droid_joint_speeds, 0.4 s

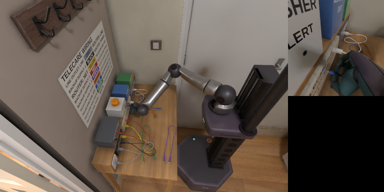R joints 36 90 66 87 47 -85 -17, 663 -69 829, 51 1 -86, 1 -100 0, 0, tips 18 35 106, 19 55 108, 7 45 63, -10 43 56, -22 42 51. Torso joints 730. Base. Camera 394 685 1845, 14 -67 -73, -99 -13 -6

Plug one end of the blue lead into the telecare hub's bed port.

[-0.04, 0.00, 0.01, -0.08, 0.02, 0.02, -0.03, 1.00, 0.001, 0.018, -0.012, 0.005, -0.017, -0.014, 0.000, 0.000, 0.000, 0.000, 0.000, 0.000, 0.000, 0.000, 0.000, 0.000, 0.000, 0.000, 0.000]
